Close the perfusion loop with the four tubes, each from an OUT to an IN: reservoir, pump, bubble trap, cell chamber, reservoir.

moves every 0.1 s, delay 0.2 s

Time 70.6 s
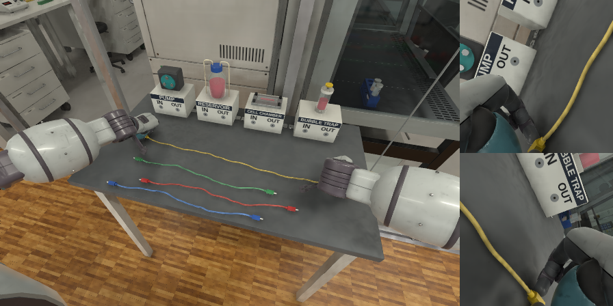C547 R599660360554584495524491597001t524541633i527571635m509555581e643580261 L412660423459585534449509414002t524459633i528430636m509445580e353590294 E519547

R500492500t501503499i500497499 L500492501
R500490500i500498500m500500501 L500490501t501497499i500502499m500500501
R500490500t501502499m500500502 L500490500i500503499m500501503
R500490500m500500503 L500491499t500499500i500501500
R500491500t501503499i500498499 L499490500t499499501i500500501m500501512
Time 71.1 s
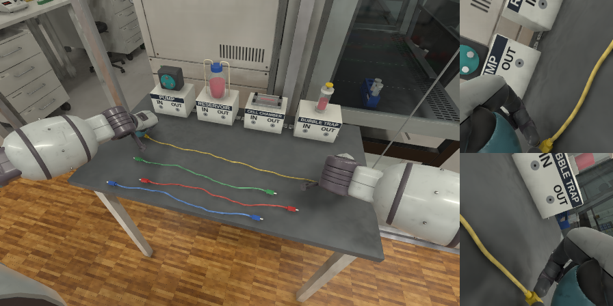C547 R599657360554584495523491597000t524542633i527570636m509555582e644579260 L412657424459585534449509414000t525457632i528432635m509445581e352589294 E519547

R500502500 L500502500t499496501i500502501m500500510
Lt500495500
Lt500495500i500502500
R500499501 Lt500495500
L500500500t500499500i500502499
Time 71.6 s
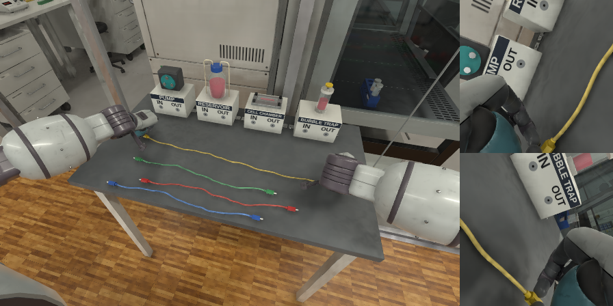C547 R599656360554584495524491597000t525542633i527570636m509555584e644579260 L412656423459585533449509414000t524453633i528434636m509446592e352588294 E519547

Lt501498498i501504497m500500497
Lt501498498m500501496
Rt501504498i501496498 Li501504498
Rt501505498i501495498m500500498 Lt500497499m500500496
Rm500500497 Lm500500496
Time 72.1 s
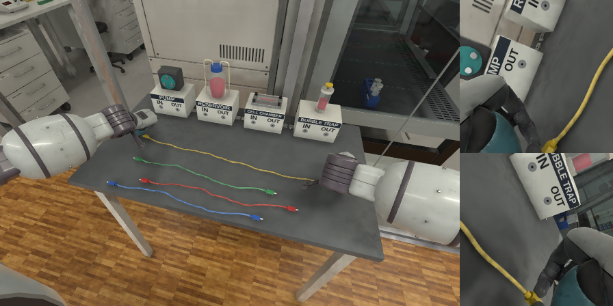C547 R599656360554584495523491597000t525542633i527570636m509555584e644579260 L412656424459585534449509414000t524451633i528435635m509446589e352588294 E519547

Rm500500496 Lm500500496
Rm500501497 Lm500500496
Rm500501498 Lm500500496
Lm500499497
hold
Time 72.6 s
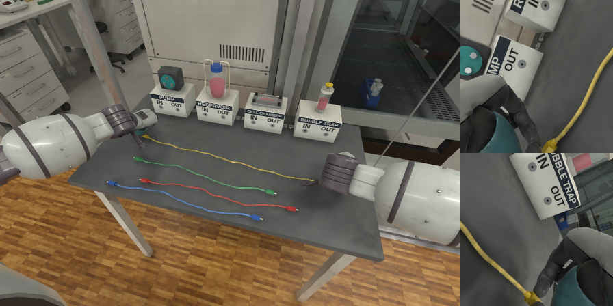C547 R599656360554584495523491597000t525542633i527570636m509556580e644579260 L412656424459585534449509414000t524451633i528435635m509446583e352588294 E519547

Lm500499499
hold
hold
Rt501507497i501495497
Rt501509496i501492496
hold
Rm500500499
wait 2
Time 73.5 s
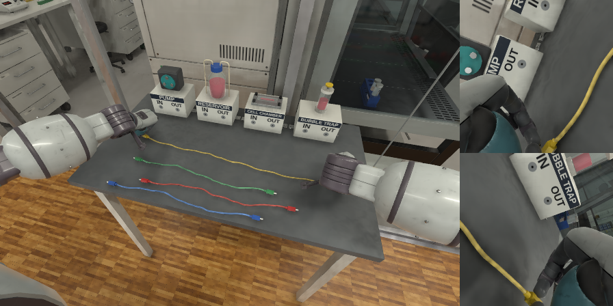C547 R599656360554584495523491597000t525542634i527570636m509556579e644579260 L412656423459585534449509414000t524451633i528435635m509445581e352588294 E519547

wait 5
L501500499500498500500t500498499i500502499m500500501
L502500498500497501500t500499499i500500499m500501505
L503499498t500503500i499494500m500502509
L502499498t500507501i499490500m500503507
L501499497t500510501i498488500m500502505
L501499497t500511500i498488500m500500503
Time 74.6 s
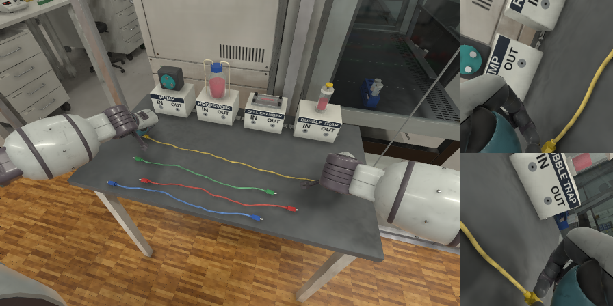C547 R599656360554584495523491597000t525542634i527569636m509556578e644579260 L412656423457584532451509413000t524452633i528433635m509446586e352589294 E519547

Lt500508500m500498503
hold
Li500499500
hold
hold
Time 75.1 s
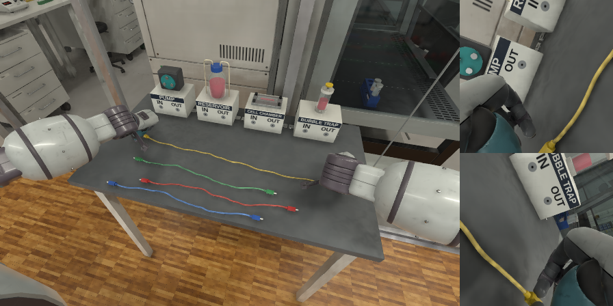C547 R599656360554584495523491597000t525542634i527569636m509556578e644579260 L413655422457584533451509413012t524465633i526418635m509446592e352589294 E519547

L500501500
L500504501500499499500
L500506502
L500506501
L500505501
L500505500
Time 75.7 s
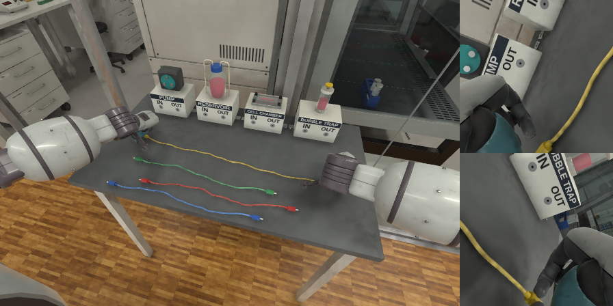C547 R599656360554584495523491597000t525542634i527569636m509556578e644579260 L413657422458585532452509413013t524465633i526418635m509446593e353590294 E519547

L500505500
L500504500
L500504500
L500503500
hold
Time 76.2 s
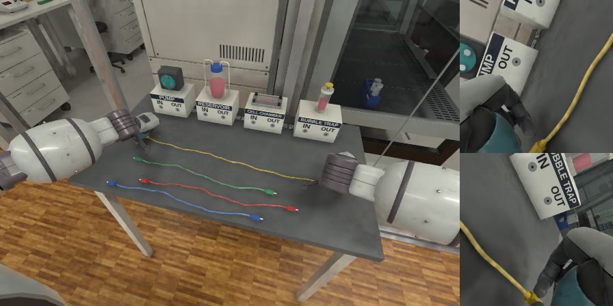C547 R599656360554584495523491597000t525542634i527569636m509556578e644579260 L413659423458585532452509413013t524465633i526418635m509446593e353591294 E519547

L500501500
L500501500
L500502500
L500502500
L500502500
L500503500
L500500500
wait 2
Lt501501500
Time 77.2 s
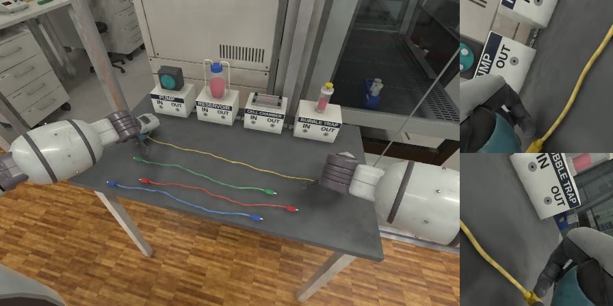C547 R599656360554584495523491597000t525542634i527569636m509556578e644579260 L413660422458585532452509413013t524465633i526418635m509446593e354592294 E519547

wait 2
Lt501499500i500502500
Lt500495500i500505500
Li501505500
Li501505500
Li501505500
Li500505500
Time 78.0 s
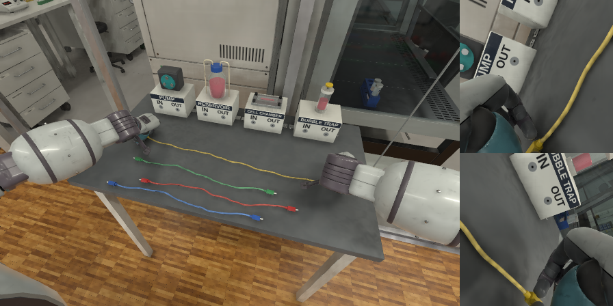C547 R599656360554584495523491597000t525542634i527569636m509556578e644579260 L413660422458585532452509413007t524461633i526423635m509446593e354592294 E519547

Lt500498500i500505500
Lt500497500i500505500
Lt500496500i501505500
L500501500t500500499i500501500
Lt500498499i500502498m500500498
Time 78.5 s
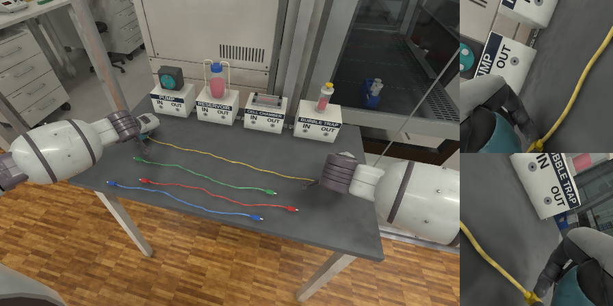C547 R599656360554584495523491597000t525542634i527569636m509556578e644579260 L413660423458585532452509413001t524459633i527429636m509446593e354592294 E519547

Lt501497498i501503497m500501496
Lt501496499i501504498
Lm500500496
Lm500500496
L500502500m500500496
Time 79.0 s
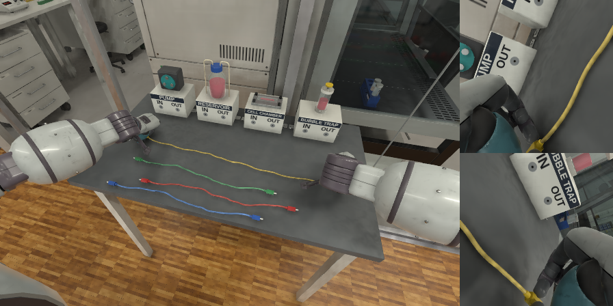C547 R599656360554584495523491597000t525542634i527569636m509556578e644579260 L413660423458585532452509413001t524459633i527429635m509447589e354592294 E519547

Lm500500496
hold
Lm500499497
Rt500509496i502491496
hold
L500501500
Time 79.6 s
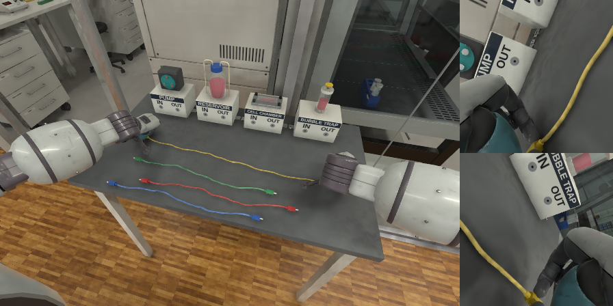C547 R599656360554584495523491597000t525542634i527569636m509556578e644579260 L413660423458585532452509413001t524459633i527429636m509446583e354592294 E519547

hold
hold
L500502501
hold
hold
Lt501495498i501505498m500499500
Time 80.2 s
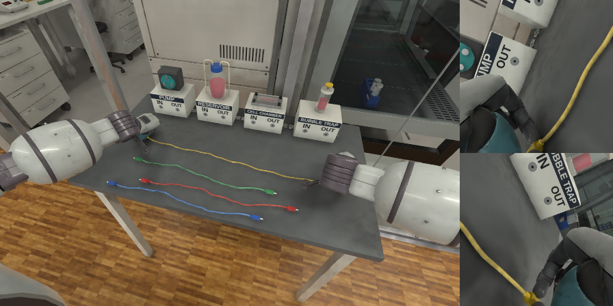C547 R599656360554584495523491597000t524542634i528569636m509556578e644579260 L413660423458585532452509413001t524459633i527430636m509446581e354592294 E519547

Lt501492497i501508497
Lt501489496i501510495m500499499
Li502510495m500500498
L499501500t502489495m500500498
hold
L500502500
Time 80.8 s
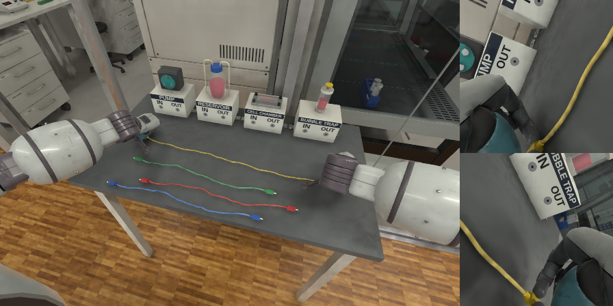C547 R599656360554584495523491597000t524542634i528569636m509556578e644579260 L413660423458585532452509413002t524459634i527430636m509444581e354592294 E519547

L500502500
hold
hold
L500501500
L500500500
L500499500
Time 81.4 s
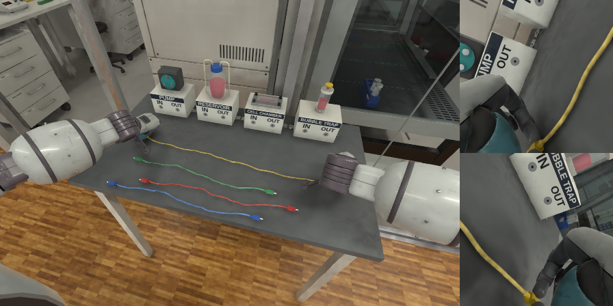C547 R599656360554584495523491597000t524542634i528569636m509556578e644579260 L413660423458585532452509413001t524459633i528430636m509445579e354592294 E519547

L500498500
L500498500t502491496i501509495m500499499
L500497500t502494498i500506497
L500495500t502496498i500505497
L500494500
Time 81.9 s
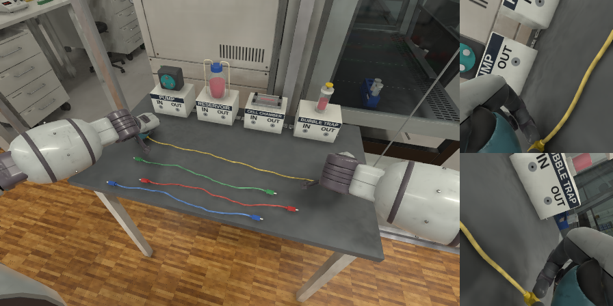C547 R599656360554584495523491597000t524542634i528569636m509556578e644579260 L413659422458585532452509413001t524458633i528430636m509444579e353592294 E519547

L500494500i501504498
L500494500
L500495500
L500495501
hold
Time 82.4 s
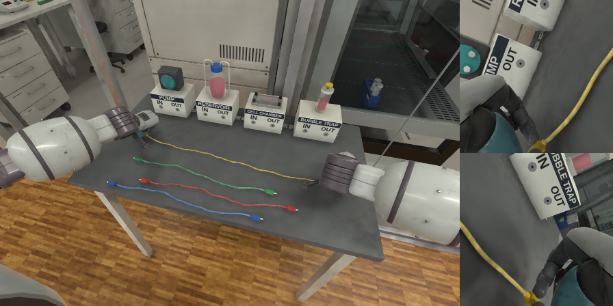C547 R599656360554584495523491597000t524542634i528569636m509556578e644579260 L413656422458585532452509413001t525459633i528431635m509444578e353590294 E519547

hold
hold
R499499501500499500500 L500499500500501500500t500494498i500505498m500501500
R499496501500498500500 L501496500500502500500t501492497i501507497
R497493503500495500500 L501493500500504500500i501507496
R496490504500493501500 L503490500500506500500t501491496i502508496
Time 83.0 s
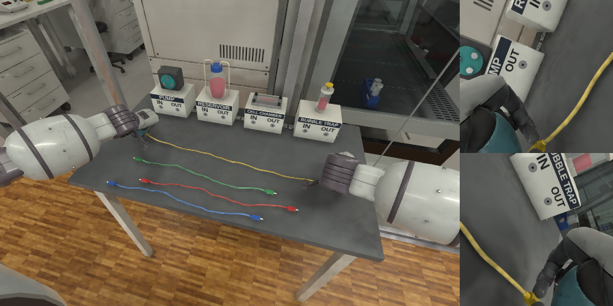C547 R598656360554584495523491597000t524542634i528569636m509556578e644579260 L413655423458585533451509413001t525459633i527431636m509444578e353590294 E519547

R495487506499490501500 L504488502499508500500
R494486509499488501500 L505486503499510500500
R492486511500486501500 L505486504499512499500t501490496i501509496
R490487511500485502500t502511495i501490494e506486496 L506487504499513499500t501488495i501511495
R490487512500484502500t503513494i502489493 L506488504499514499500t502486493i502512493
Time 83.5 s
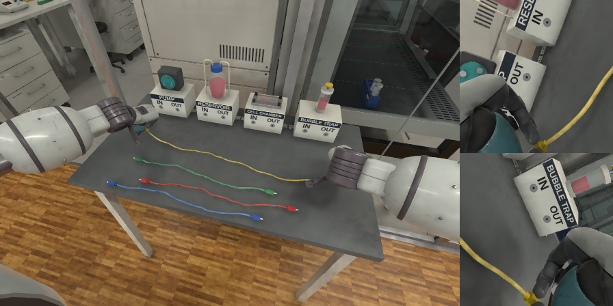C547 R596650364553585503507492599000t524542634i528569636m509556578e646575259 L415649424462585537440508420000t525458634i528431636m509444578e350584295 E519547

R491488513499484501500t503515493i503487492 L507488504499514499500t502485492i503514492
R491492513499484501500t501513494i502489494 L508492503499514499500t501488494i502511494
R490491515500484502500t501513494i501489494 L508492504499513499500t501486493i501512493
R502503497500504500500t502513494i500488494 L498503499500497500500t501486493
Rt502514493 Lt502485493i502513493
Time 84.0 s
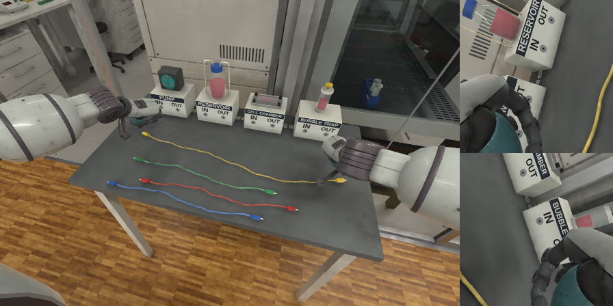C547 R591644371550585516480493598000t525549631i531563633m509556578e649569258 L419644426473585544423508437000t525452631i530438633m509445578e348577296 E519547

Ri503487493
R501497500t503516492i503487492
Lt503484492i503513492
Rt503514493i502488493m500500499 L500502499t502485493i502511493m500499499
R501498497500499500500t504517491i503486491 L501498497500501500500t503483491i503514491
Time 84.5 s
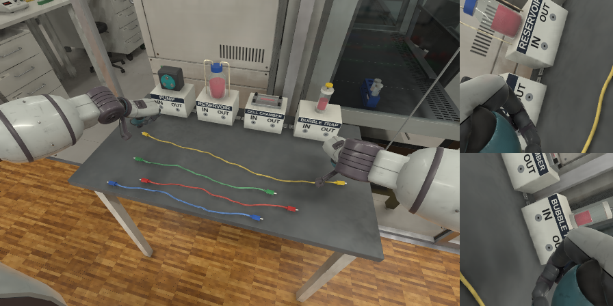C547 R592645369551585513486493599000t523549632i528563634m509556578e648571257 L418645426470585543426508433000t524451632i528438634m509445578e348577296 E519547

R501494493500497500500m500500501e506492493 L502495494500503500500i503513491m500500501
R501489486500494500500t502511494i501492495m500499505 L503490488500505500500t502489494i501507495m500501505
R501484479500492500500t501504498i500500499m500498509 L504485482500508500500t501496498i500500499m500500508
R501480471500489500500t501496500i499508501m500497511 L505479476500511500500t500504500i499492501m500501509
R502475465500486500500t501499501i499505502m500500506 L506474472500514500500t500501501i499495502
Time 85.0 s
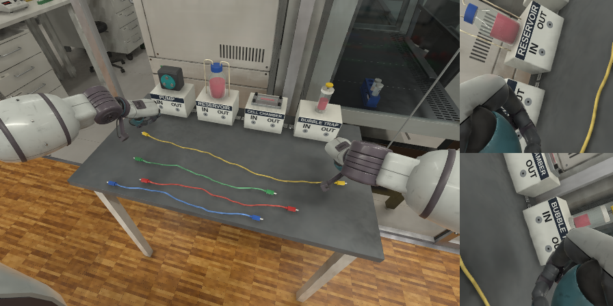C547 R592642365550585516480493598000t523550632i528563634m509555581e651568254 L419642422472585544423508437000t524451633i528437634m509445581e347574294 E519547

R502471460500484501500t501496501i499506501m500501506e522475453 L507470469499516500500t500504501i499494501m500500504
R502470458499483501500t500497501m500500503 L507469466499517500500m500500503
R502469457499483501500t500494500i499505500m500500503 L508470465499517499500t500506500i499495500
R502469458499483500500t500498500i500501500 L508471466499517499500t500502500i500499500m500500502
R502471461500484501500t500496500i500504500 L508472468499516499500t500504500i499496500m500500502
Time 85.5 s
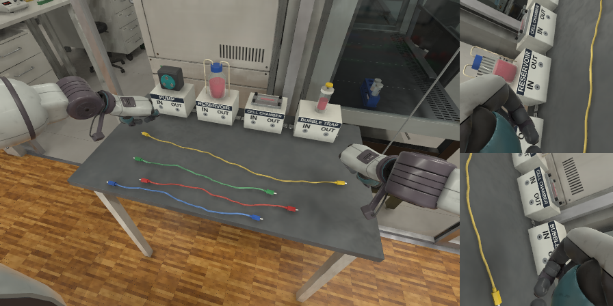C547 R592630349545585528458493591000t524546633i527571635m509554592e660558234 L423630409483585550411508456000t524454633i527429635m509445590e338555288 E519547

R502474466499486501500t500499500i500502500 L507475472499515500500t500501500i500498500
R501479472499489501500t500495500i499505500e504482461 L505479477499512500500t500505500i499495500
R501484479499491500500t500498500i500501500 L504484483499510499500t500501500i500499500
R501489487499494500500t500496500i499504500 L503490489499507499500t500504500i499496500
R501495492499497501500t500495500i499505500 L502496493t500505500i499495500
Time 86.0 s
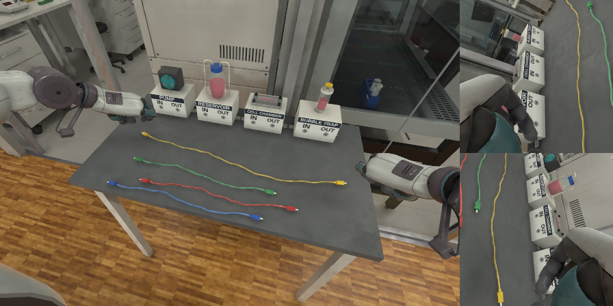C547 R593616330536585539435493576005t524540633i526577636m509554593e666549209 L427616394497585553402508482005t524460633i526423636m509445592e334537281 E519547

L501498498499502500500
L500498500
hold
R500500500
L500500500
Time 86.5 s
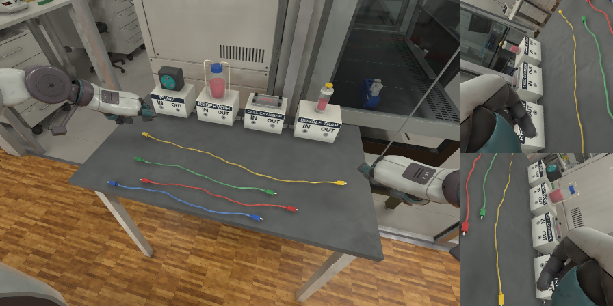C547 R593614327534585540432493573012t524535633i526582636m509554593e666547202 L428614391500585552401508487013t524465633i526418636m509445592e334533279 E519547

hold
L500500502501499500500
R500500500500499500500 L500500505502499500500
L501500507503499499500
L501500510504499499500
L501499512506499499500
L502498515507499499500
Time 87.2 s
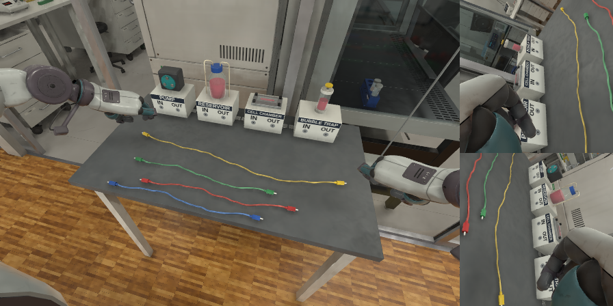C547 R593614327533585540431493572013t524535633i526582636m509554593e666546202 L428614393500584554401509486013t524465633i526418636m509445592e334534279 E519547

L503498517508498499500
L504497518510498498500
L506495520511499497500
L508494521512500497500
L511492521513501497500
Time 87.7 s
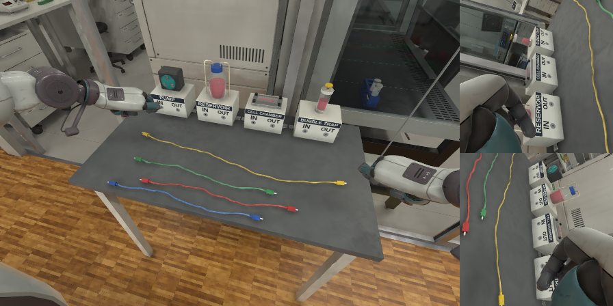C547 R593614327533585540431493572013t524535633i526582636m509554593e666546202 L429613401500577564402513485013t524465633i526418636m509445592e335538281 E519547

L514491521514502497500
L517488520515503496500e505516510
Re501500500 L520487519516504496500e506515512
L523484518516506496500e506513514
L525484515516507497500
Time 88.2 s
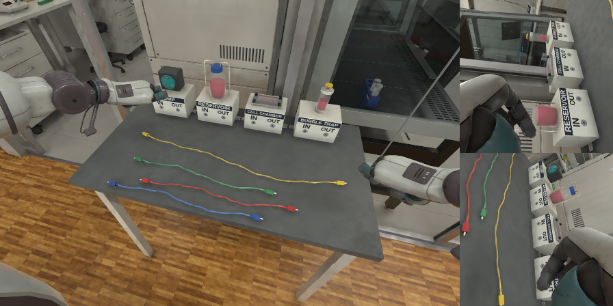C547 R593614327533585540431493572013t524535633i526582636m509554593e666546202 L436608412506561579403521491013t524465633i526418636m509445592e337547285 E519547

L526485513517509498500
L526484510517511499500
L526485507517512501500
L523487505517512503500
L521488504517512505500
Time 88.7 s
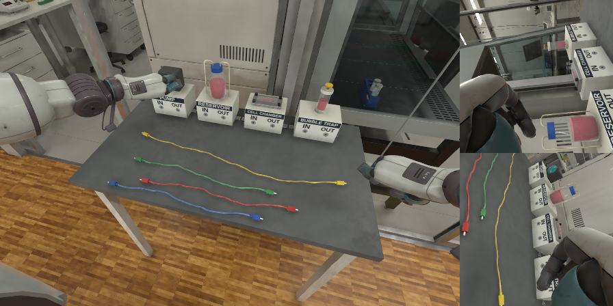C547 R593614327533585540431493572013t524535633i526582636m509554593e666547202 L449598420520535591404526511013t524465633i526418636m509445592e340553292 E519547

L518490503517513507500
L517494501517513509500
L515498500517514511500
L516501497516515512500
L519504493514517512500
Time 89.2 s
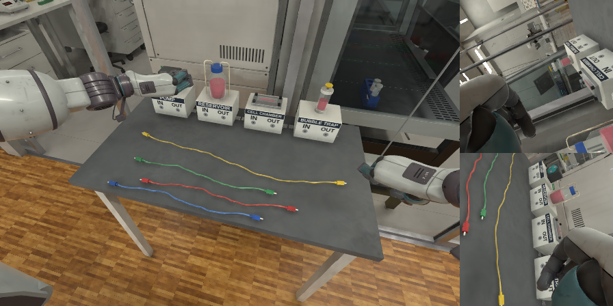C547 R593614327533585540431493572013t524535633i526582636m509554593e666547202 L460592422537513592407511535013t524465633i526418636m509445592e345555299 E519547

L525509487511519512500
L529514481508522513500e513495520
L533520473505525514500
L535525466501528516500
L533530459498530518500e522493528
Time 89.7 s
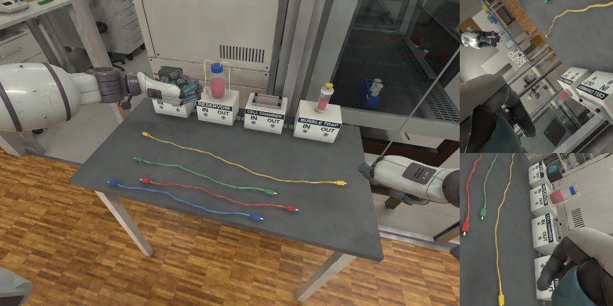C547 R593614327533585540431493572013t524535633i526582636m509554593e666547202 L473595416565501576425479563013t524465633i526418636m509445592e350555307 E519547

L526534456495530521500
L516536455494529525500
L505536459493527528500e527485529
L494533466493525530500
L484529474494522532500
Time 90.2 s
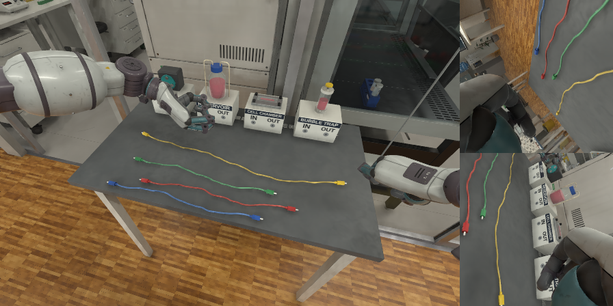C547 R593613327533585540431493572013t524535633i526582636m509554593e666547202 L487611393589528536475464590013t524465633i526418636m509445592e360551319 E519547

L476525482496519534500
L469518490498515534500e527479522
L465511497499513534500
L463504503501510533500
L463499507502508532500
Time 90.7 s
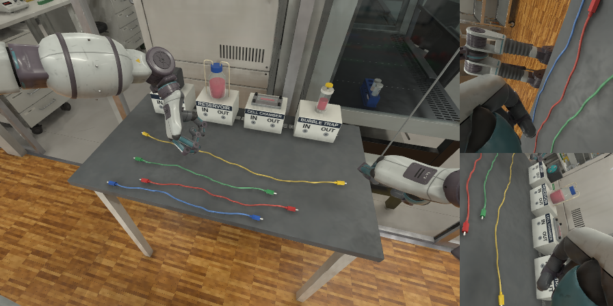C547 R593614327533585540431493572013t524535633i526582636m509554593e666547202 L477628379568574503526472592013t524465633i526418636m509445592e372543331 E519547

L464493511503506531500
L466488513504505529500
L469486513505504526500e519481511
L473484512505503523500
L477483511505502520500
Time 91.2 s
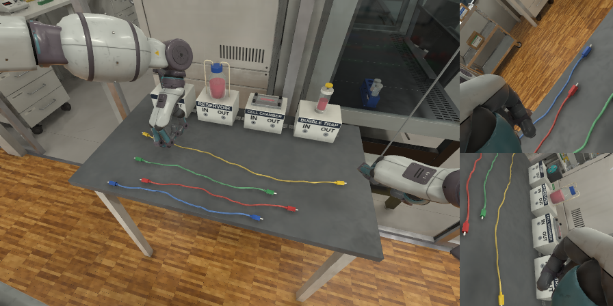C547 R593614327533585540431493572013t524535633i526582636m509554593e666547202 L456627384522598501549488587013t524465633i526418636m509445592e382534338 E519547

L482483510504501517500
L486486509504500514500
L490490507503500511500
L493492504502500508500
L496495502
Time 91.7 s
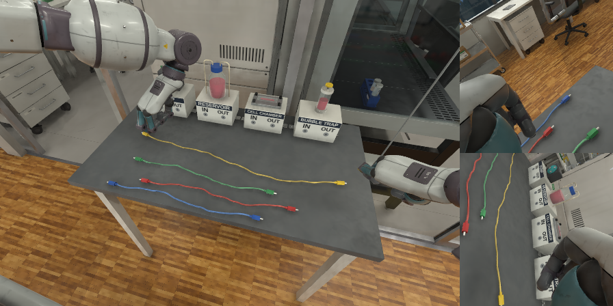C547 R593613327533585540431493572013t524535633i526582636m509554593e666547202 L442619390490599509554498584013t524465633i526418636m509445592e388527340 E519547

hold
hold
hold
R500500501
R499499503501500500500
R498497506503499500500e500497504
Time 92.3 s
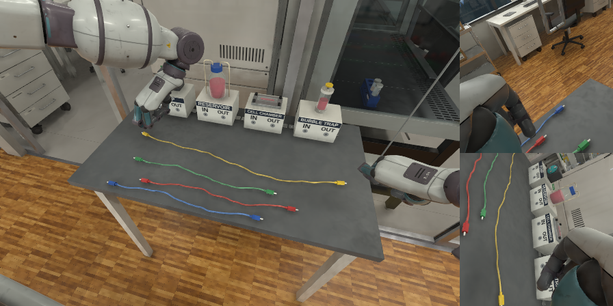C547 R593613327533585540431493572013t524535633i526582636m509554593e666547202 L440616391483598511554500584013t524465633i526418636m509445592e389525341 E519547

R496495510505497501500
R493492515506495501500
R491490518508494501500e500498508
R489488521509493501500
R487486522511491502500e499498510
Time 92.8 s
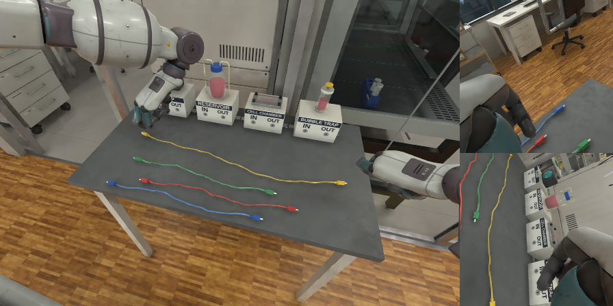C547 R591611331531583546429488569013t524535633i526582636m509554593e666546203 L440616391483598511554500584013t524465633i526418636m509445592e389525341 E519547

R484484523512490502500
R481482523513488502500e499497513
R478482522513485501500
R476481521514483501500e499495516
R473483517514482500500
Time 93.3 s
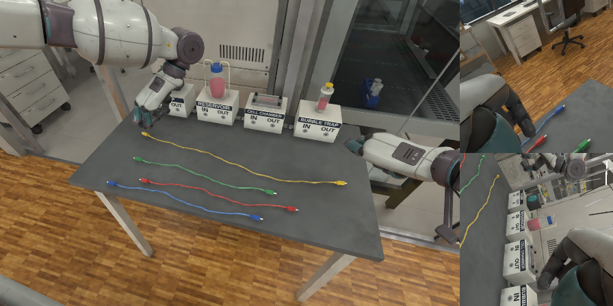C547 R583603343520573565420475554013t524535633i526582636m509554593e666545210 L440616391483598511554500584013t524465633i526418636m509445592e389525341 E519547

R470484513513480500500e498495518
R469486508512477499500
R469490503510475497500
R470498497509474496500e496494521
R471501493507473495500e496494521
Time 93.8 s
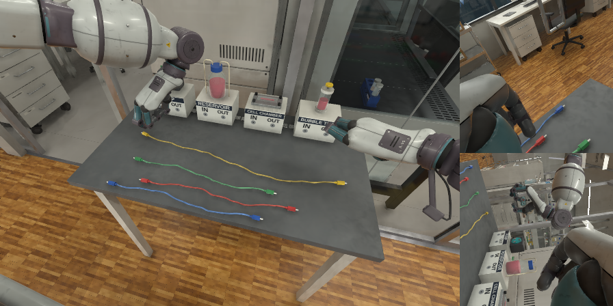C547 R568593352495556583407467517013t524535633i526582636m509554593e665542219 L440616391483598511554500584013t524465633i526418636m509445592e389525341 E519547

R475507487505472493500e495493522
R480514482503471490500e495491523
R486518478501471488500
R493523476498471486500e493488523
R501526475496472484500
